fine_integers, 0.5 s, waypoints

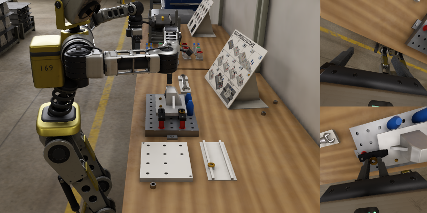R 431 61 120, 0 0 -100, -19 -98 0, 23. L 322 321 181, 0 0 -100, 0 -100 0, 110. Base. Camera 58 -1453 690, 20 89 -41, 98 -21 2
43135,6077,12009,31272,-2975,-25,2277,32226,32149,18146,-31410,-6,8,11000,0,0,0

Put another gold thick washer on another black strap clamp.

43071,6168,10275,31284,-2979,-12,0,32221,32144,18154,-31404,-2,7,11000,9,1,0
